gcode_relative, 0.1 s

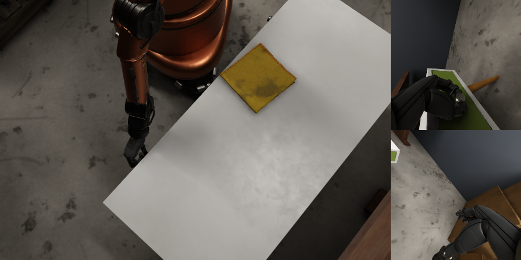R 428 -168 709, -1 0 -100, 100 0 -1, 81, tips 13 -10 103, 18 89 104, 3 90 105, -11 90 102. L 538 342 390, 1 44 -90, -100 0 -1, 18, tips 13 -25 105, 20 -57 106, 5 -54 105, -8 -34 55. Camera 595 685 1678, -18 -20 -96, -66 75 -3

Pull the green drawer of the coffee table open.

T2 G91 G1 X0.0 Y0.0 Z0.0 A0.0 B0.0 C0.0 S9.3
T2 M100 (thumb) 0.0 -2.1 -2.2
T2 M100 (index) 0.2 5.3 -1.8
T2 M100 (middle) 0.0 3.0 -1.5
